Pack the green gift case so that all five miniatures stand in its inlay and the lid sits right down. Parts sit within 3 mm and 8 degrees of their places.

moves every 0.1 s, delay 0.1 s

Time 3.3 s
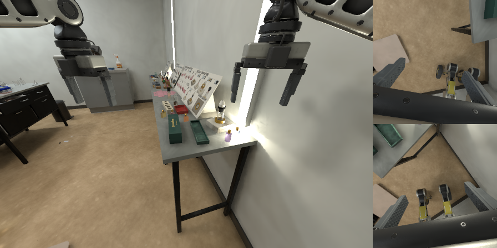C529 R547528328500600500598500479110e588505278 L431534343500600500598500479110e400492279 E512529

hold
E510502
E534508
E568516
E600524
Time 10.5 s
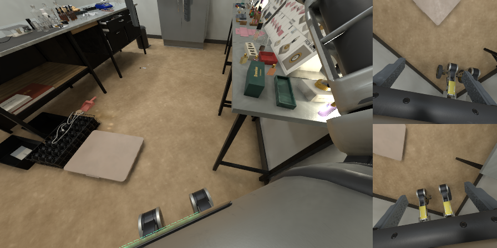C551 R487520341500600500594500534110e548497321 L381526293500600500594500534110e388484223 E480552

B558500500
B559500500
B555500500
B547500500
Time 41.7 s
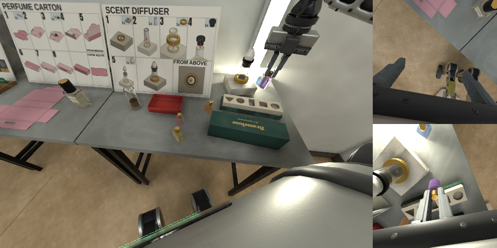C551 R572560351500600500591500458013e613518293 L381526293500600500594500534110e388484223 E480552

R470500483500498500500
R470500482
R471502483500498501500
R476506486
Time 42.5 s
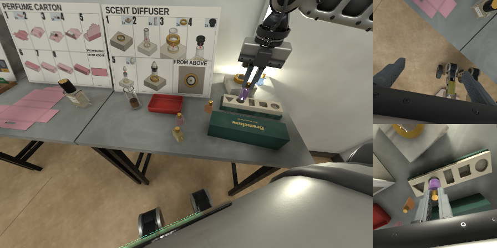C551 R552563339500600500593500462013e610515297 L381526293500600500594500534110e388484223 E480552

hold
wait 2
R500500501
hold
R500501501
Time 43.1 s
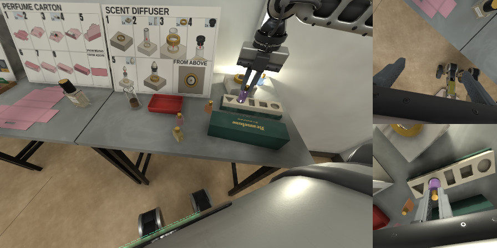C551 R551565339500600500592500462013e610515297 L381526293500600500594500534110e388484223 E480552

hold
R500500501
hold
hold
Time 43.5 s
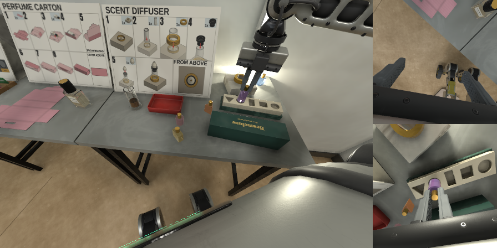C551 R552565340500600500592500462013e610515297 L381526293500600500594500534110e388484223 E480552

R500501499
R500502499
R500505499
R500506500
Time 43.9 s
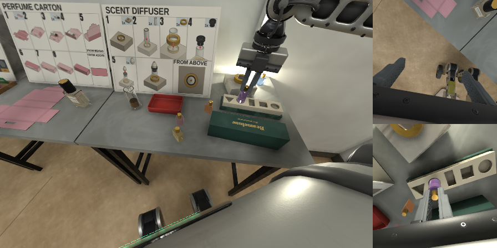C551 R551566340500600500592500462013e610516297 L381526293500600500594500534110e388484223 E480552

R500507500
R500507500
R500507500
R500507500
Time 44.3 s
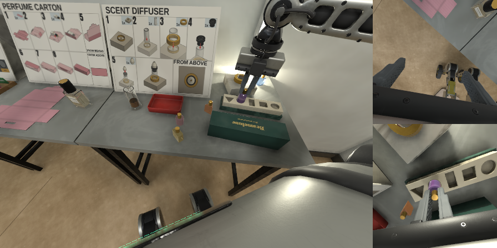C551 R551569339500600500592500462013e610516297 L381526293500600500594500534110e388484223 E480552

R500506500
R500505500
R500504500
R500503500
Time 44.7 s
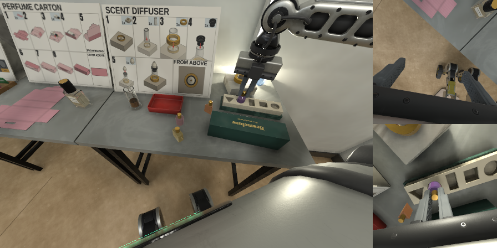C551 R551571339500600500592500462013e610517297 L381526293500600500594500534110e388484223 E480552

R500502500
hold
hold
R500500500499499500519
hold
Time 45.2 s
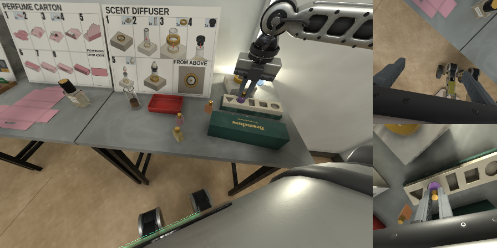C551 R551572340500600500592500462013e610517297 L381526293500600500594500534110e388484223 E480552

R500500500500500500500
hold
hold
hold
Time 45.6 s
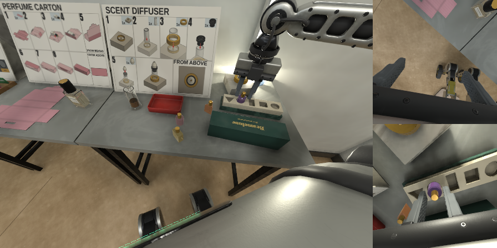C551 R551572339500600500593500462032e610517298 L381526293500600500594500534110e388484223 E480552

R500493501e500495499
R501484501e499493499
R504475502501499499500e500493498
R508472503501498499500
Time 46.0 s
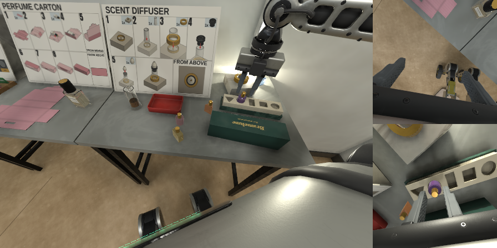C551 R552568340500600500593500463032e610516297 L381526293500600500594500534110e388484223 E480552

R519479509502495499500
R529489515504493499500
R534497518505491498500
R534500517505491498500
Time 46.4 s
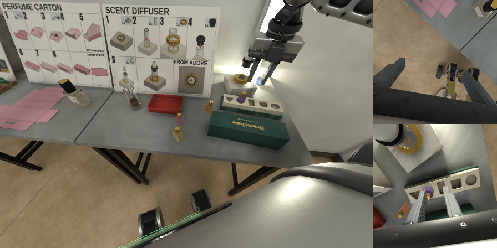C551 R561560344501600505595500470032e612516294 L381526293500600500594500534110e388484223 E480552

R534501516505491498500
R534502516505491499500
R533502518505491499500
R531503522505492499500
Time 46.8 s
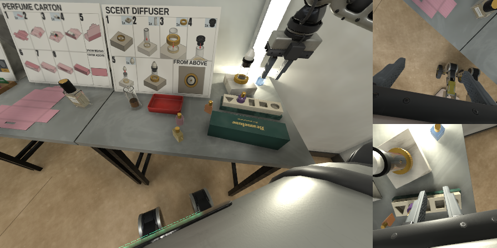C551 R576561351502599512599500484032e616521289 L381526293500600500594500534110e388484223 E480552

R524505528505493499500
R516509532504495499500
R509511535503497499500e490489515
R505512535502498500500e487486518
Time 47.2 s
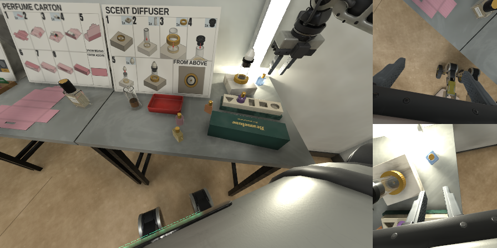C551 R585564364501598518600500493032e616522289 L381526293500600500594500534110e388484223 E480552

R503510532502498500500
R502510528502498500500
R502508521
R502506514501499499500
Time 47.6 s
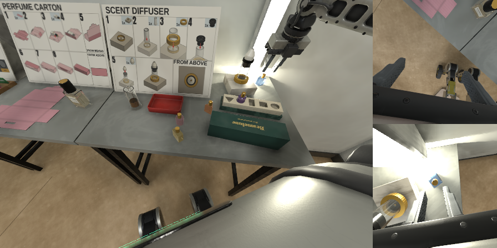C551 R587568376501598520600500496032e611518297 L381526293500600500594500534110e388484223 E480552

R501503507
R500501502501500500500
hold
hold
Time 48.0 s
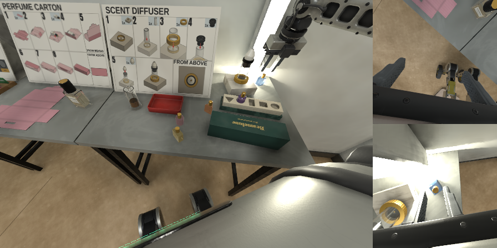C551 R587569379501598521600500496032e609517299 L381526293500600500594500534110e388484223 E480552

R500503501
R500506501
R499510500
R499512500
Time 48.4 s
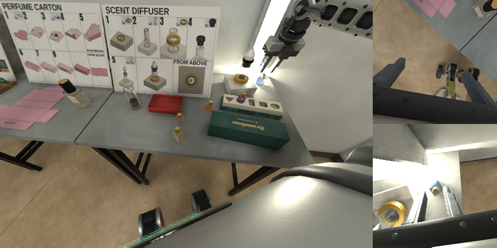C551 R587571379501598521600500496032e609517299 L381526293500600500594500534110e388484223 E480552

R500513501
R501511501500500501500
R501508501
R501506501
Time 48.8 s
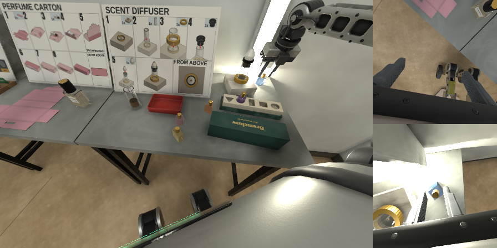C551 R587576380500598521600500496032e609519299 L381526293500600500594500534110e388484223 E480552

hold
hold
hold
R500500500500500500495
hold
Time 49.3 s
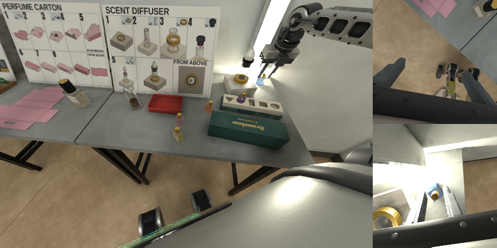C551 R587577380500598521600500496032e609519300 L381526293500600500594500534110e388484223 E480552

R500500500500500500495
hold
R500500500500500500495
hold
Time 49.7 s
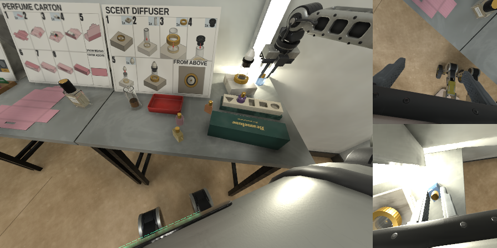C551 R587577380500598521600500496022e609519300 L381526293500600500594500534110e388484223 E480552

R500500500500500500495
hold
R500500500500500500496
hold
R500500500500500500496
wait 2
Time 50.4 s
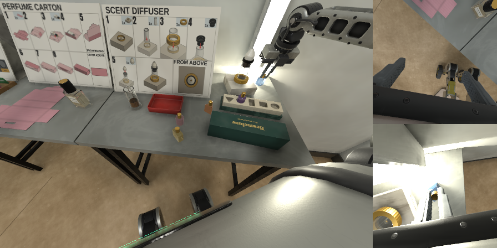C551 R587577380500598521600501496013e609519300 L381526293500600500594500534110e388484223 E480552

R500493501
R500486501
R499478500
R499474498
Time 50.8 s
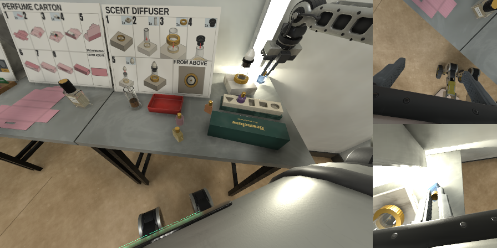C551 R587573380500598521600501496013e609519300 L381526293500600500594500534110e388484223 E480552

R499473492500502500500
R498476484499503500500
R497484476499505500500
R496492472500506500500
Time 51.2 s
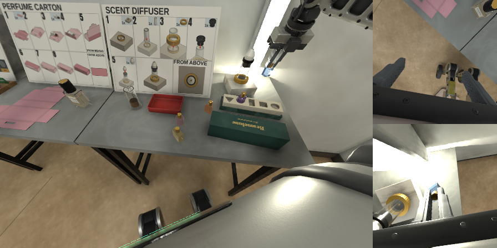C551 R587564376501598521600501494013e610517297 L381526293500600500594500534110e388484223 E480552

R496498469500506500500
R495500469500506500500
R494501469499508500500
R492501469499510500500
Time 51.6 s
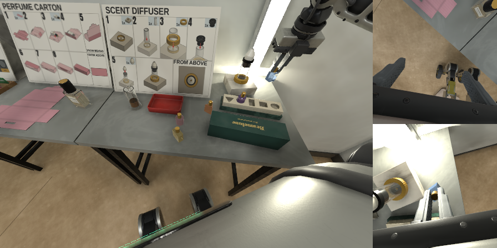C551 R585561364503598521599500485013e616522289 L381526293500600500594500534110e388484223 E480552

R489501471499512500500
R486501472500514500500
R485500472500516500500
R485500472499517500500
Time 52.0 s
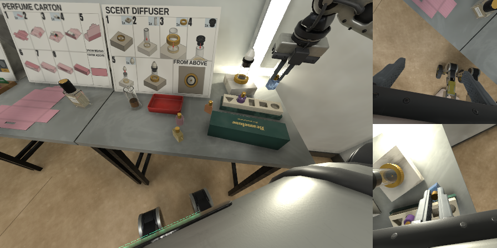C551 R580562350508598520594500465013e619526284 L381526293500600500594500534110e388484223 E480552

R484500473499517500500
R484501474500517500500
R487504478500514501500
R490509484499511501500
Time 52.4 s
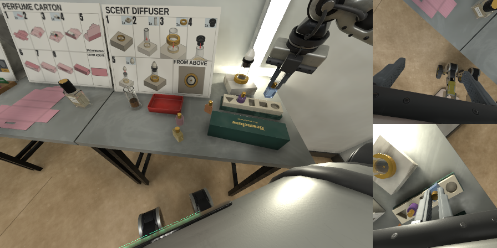C551 R574562340512598518584500445013e620526284 L381526293500600500594500534110e388484223 E480552

R494511491499506500500
R497510496
R500506499
hold
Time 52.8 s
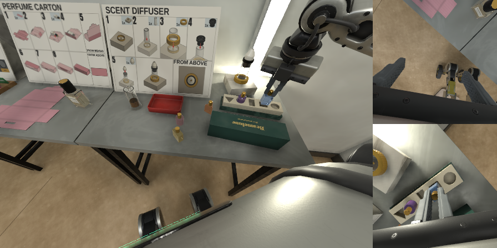C551 R571566335513598516578500437013e620527283 L381526293500600500594500534110e388484223 E480552

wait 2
R500501501
R500502501
R500504501
R500505500
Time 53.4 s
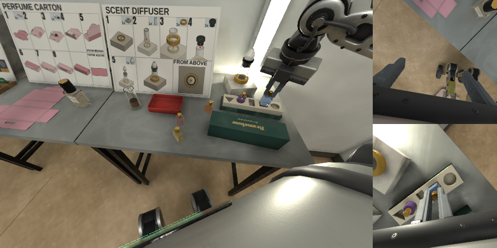C551 R571567335513598516578500437013e620527283 L381526293500600500594500534110e388484223 E480552

R500505500
R500505500
R500505500500501500500
R500506500
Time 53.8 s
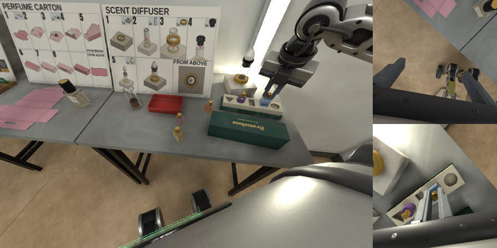C551 R571569335513598516578500437013e620527283 L381526293500600500594500534110e388484223 E480552

R500505500
R500504500
R500503500
R501503500
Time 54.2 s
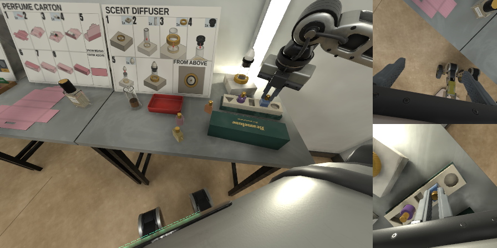C551 R571571335513598516577500436013e620528283 L381526293500600500594500534110e388484223 E480552

hold
hold
R500501500500500500519
hold
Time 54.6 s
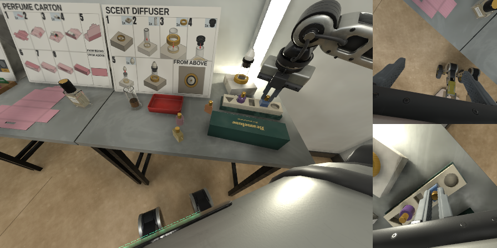C551 R571572335513598516577500437013e620528282 L381526293500600500594500534110e388484223 E480552

hold
hold
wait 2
R501493500
R500484500
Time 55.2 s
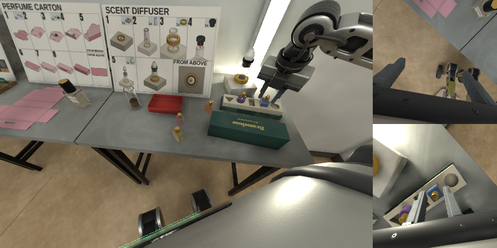C551 R571572335513598516577500437032e620528282 L381526293500600500594500534110e388484223 E480552

R495477501500499500500
R487474501499498501500
R476482500497497502500
R467492499496495502500
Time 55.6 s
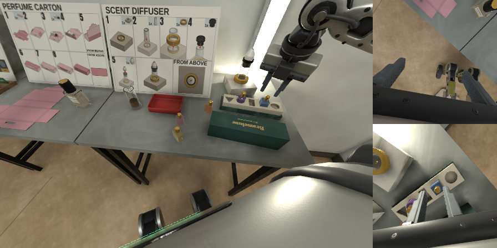C551 R569563335512598516578500438032e619525285 L381526293500600500594500534110e388484223 E480552

R461499498496494503500
R460500498496494503500
R460500499496494503500e478480524
R459500500496494503500
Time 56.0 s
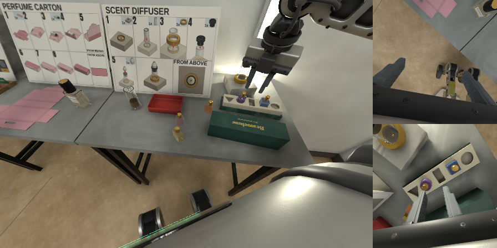C551 R553561335508599511583500444032e612518295 L381526293500600500594500534110e388484223 E480552

R460501500496494503500
R460502499496494503500
R460502500496494503500
R462503500496494503500
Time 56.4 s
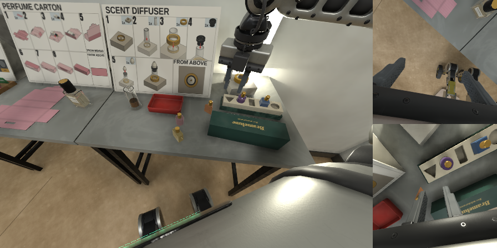C551 R536562335503600505588500452032e601511306 L381526293500600500594500534110e388484223 E480552

R471510499496496502500
R481516499498497501500e486499510
R491517500499498501500e493501505
R497514500
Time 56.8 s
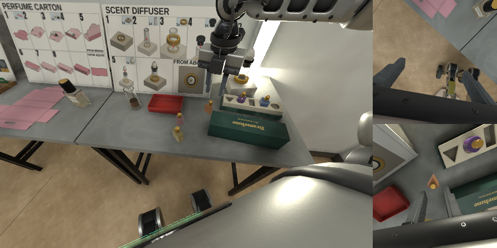C551 R524564335501600500590499457032e591509313 L381526293500600500594500534110e388484223 E480552

R500508500
hold
hold
R500503500
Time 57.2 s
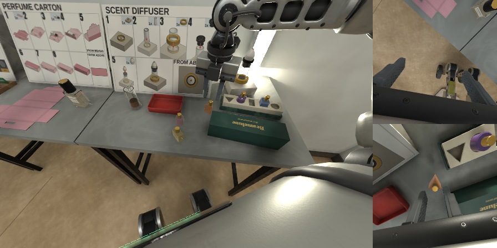C551 R522569335500600500591500458032e591510313 L381526293500600500594500534110e388484223 E480552

R500507499
R501510499
R501512499
R501512500500501500500
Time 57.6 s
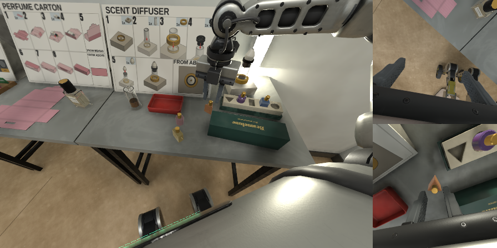C551 R522572334500600500591500458032e591511314 L381526293500600500594500534110e388484223 E480552

R501511500
R500509500
R500506500
R500503500
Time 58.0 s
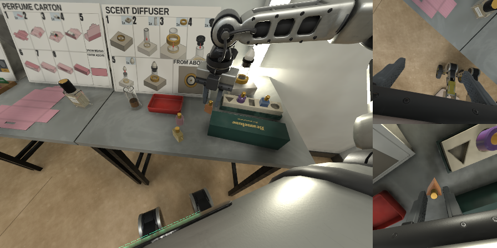C551 R523577334500600500591500458032e591513314 L381526293500600500594500534110e388484223 E480552

hold
hold
R500500500500500500495
hold
hold
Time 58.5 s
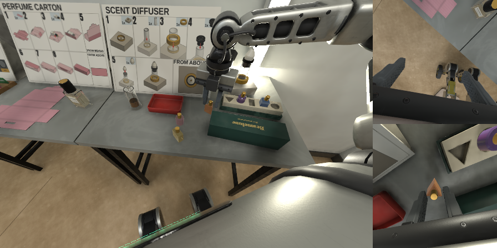C551 R523577334500600500591500458032e591513314 L381526293500600500594500534110e388484223 E480552

R500500500500500500495
hold
R500500500500500500495
hold
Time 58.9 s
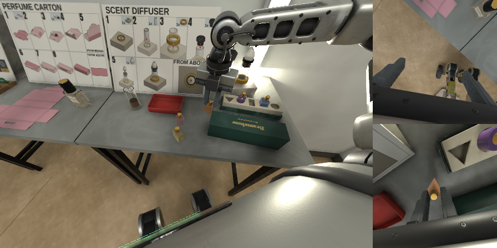C551 R523577334500600500591500458022e591513314 L381526293500600500594500534110e388484223 E480552

R500500500500500500495
hold
R500500500501500500496
hold
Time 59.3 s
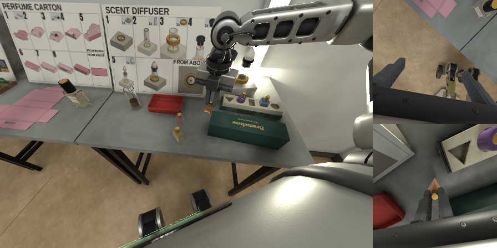C551 R523577334500600500591500458013e591513314 L381526293500600500594500534110e388484223 E480552

R500500500500500500496
hold
hold
R500495500
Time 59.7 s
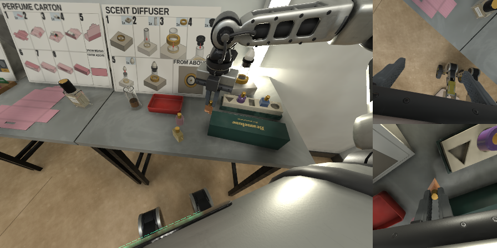C551 R523577334500600500591500458013e591513314 L381526293500600500594500534110e388484223 E480552

R500489500
R500482501
R501478500
R502475500500502500500
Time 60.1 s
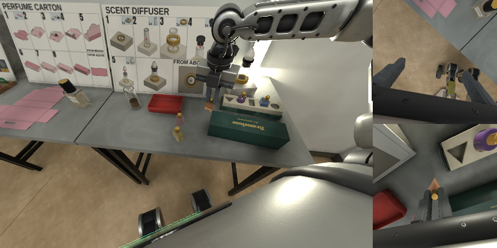C551 R523573334500600500591500458013e592512314 L381526293500600500594500534110e388484223 E480552

R503475501500504500500
R509482504500509500500e505492494
R515490506500514500500
R518496507500517500500
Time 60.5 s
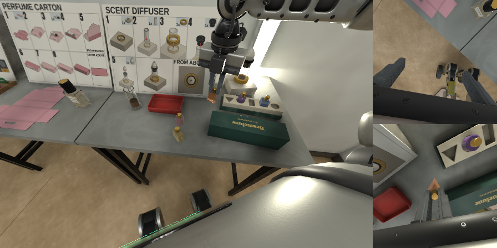C551 R525564335500600501587500452013e593509312 L381526293500600500594500534110e388484223 E480552

R518498508500517500500
R518500509500517500500
R518500509500517500500
R518500508500517500500
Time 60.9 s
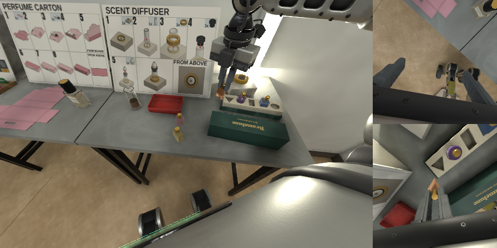C551 R532563338500600500573500431013e598510308 L381526293500600500594500534110e388484223 E480552

R518501507500516499500
R515504506500514499500
R511507505500511500500
R506509503
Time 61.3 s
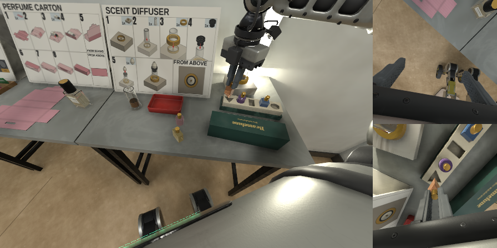C551 R540563341500600500555500416013e602512305 L381526293500600500594500534110e388484223 E480552

R502509501
R500506500500500500500
hold
hold
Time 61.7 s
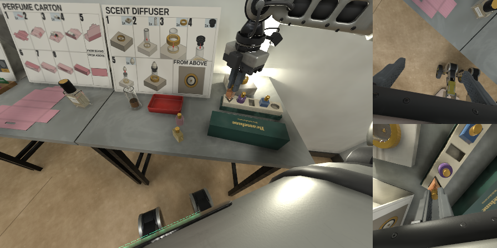C551 R541567342500600500550500413013e603514305 L381526293500600500594500534110e388484223 E480552

hold
R500501500
R501502500
R501504499
R500505499500499500500
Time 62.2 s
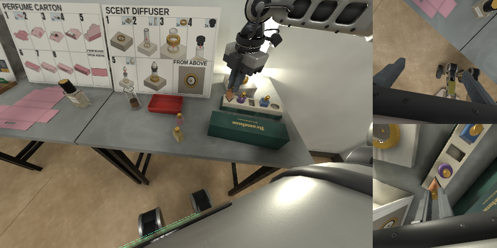C551 R541567342500600500550500413013e603514305 L381526293500600500594500534110e388484223 E480552

R500506499
R501507500
R501507500
R500506500
